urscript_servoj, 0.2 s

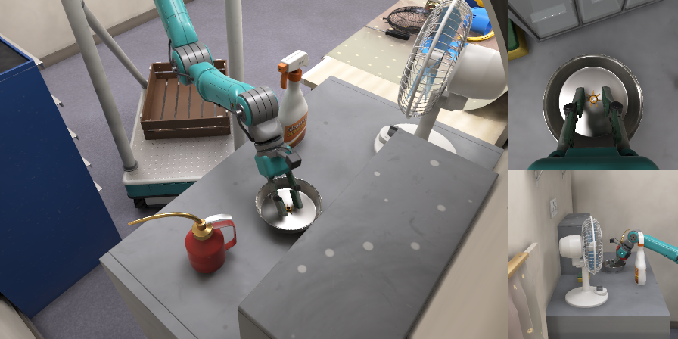R joints -25 39 72 1 -75 -2, 1054 354 854, 52 27 -81, 46 -89 0, 30. Camera 1571 243 1541, -68 4 -73, 7 100 -1
servoj([-0.4328, 0.6793, 1.2631, 0.0229, -1.3128, -0.0389])
rq_move(177)

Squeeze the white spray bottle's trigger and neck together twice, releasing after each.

rq_move(141)
